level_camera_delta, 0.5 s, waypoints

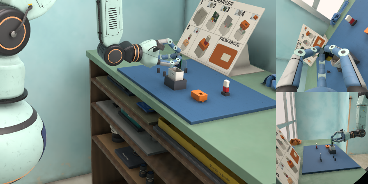R 144 410 1432, 89 14 44, -13 99 -5, 13, tips 0 -14 146, 13 7 146, -13 7 146. Base. Camera 545, 1 36 93, 100 -2 0

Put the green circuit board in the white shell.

R499503499501498498487t500506498i490497496m509496495
